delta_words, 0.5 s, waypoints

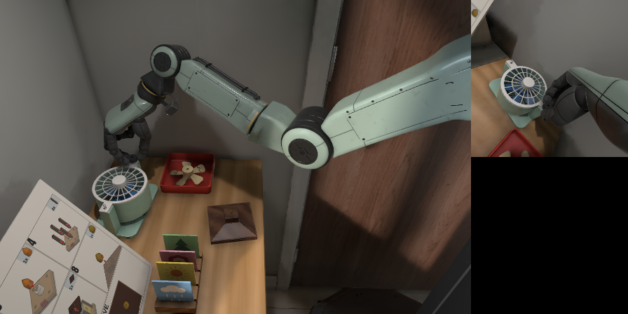R -258 561 661, -1 100 0, -98 -1 -20, 18, tips 20 38 149, 31 74 150, 8 75 150, -13 48 79. Base. Camera 1426, 0 65 76, 100 0 0

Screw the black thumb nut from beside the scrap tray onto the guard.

R right 0 close 18t500506499i500496499m500496499r500500497 B500500500
